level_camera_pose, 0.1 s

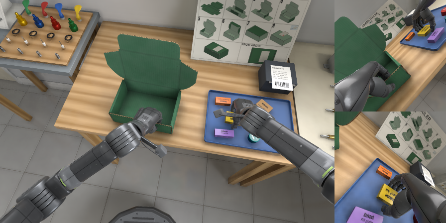R 247 705 337, 0 100 0, 21 0 98, 56, tips 15 12 124, 21 82 125, 4 83 125, -12 83 122, -28 85 109. L -51 680 294, 7 99 15, -43 17 -89, 0, tips 16 -41 124, 21 -55 126, 5 -52 125, -12 -50 120, -27 -52 109. Base. Camera 1528, -1 89 46, 100 1 0
R562676334500600500521500598056t500500500i500500500m500500500r500500500l500500500 L487670323507599515457517411000t500500500i500500500m500500500r500500500l500500500 B500500500

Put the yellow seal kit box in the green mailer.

R562677334m500500499 L487670324t499484493i499512495m500504498r500501500
